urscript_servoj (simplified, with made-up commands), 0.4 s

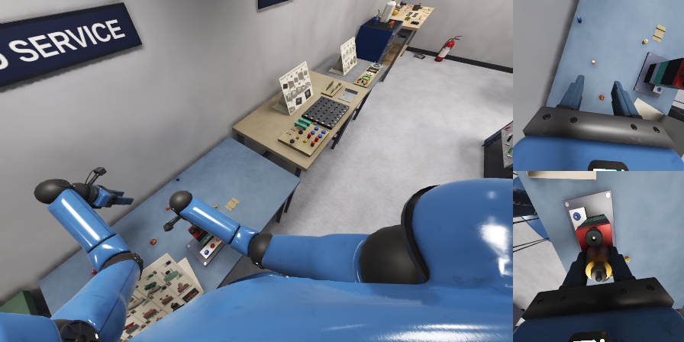R joints -49 26 76 0 -102 101, 420 169 990, 0 0 -100, 79 61 0, 42. L joints 35 29 88 26 -108 112, 565 444 1096, 32 -28 -90, -68 -74 -1, 51. Torso joints 828. Base. Camera 101 -18 1745, 58 -14 -80, -24 -97 0
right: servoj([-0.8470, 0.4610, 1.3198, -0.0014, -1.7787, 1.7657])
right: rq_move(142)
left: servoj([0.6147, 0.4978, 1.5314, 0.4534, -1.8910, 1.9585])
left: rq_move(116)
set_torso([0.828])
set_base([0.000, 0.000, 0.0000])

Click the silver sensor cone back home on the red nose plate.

right: servoj([-0.8474, 0.4606, 1.3414, -0.0016, -1.7990, 1.7663])
right: rq_move(169)
left: servoj([0.6149, 0.4966, 1.5346, 0.4538, -1.8926, 1.9591])
set_base([0.000, 0.000, -0.0002])
